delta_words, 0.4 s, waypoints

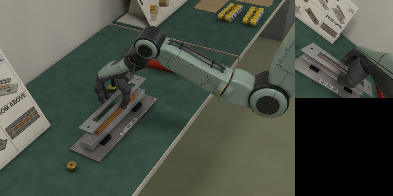R -129 795 1026, 0 100 0, -86 0 51, 42, tips 19 25 148, 31 86 150, 8 86 149, -13 52 68. Camera 1737, -2 61 79, 100 4 0

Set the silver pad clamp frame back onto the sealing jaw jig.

R left 2 down 14 near 1 tipaway 0 close 14t502519497i499490498m500491498r500499500
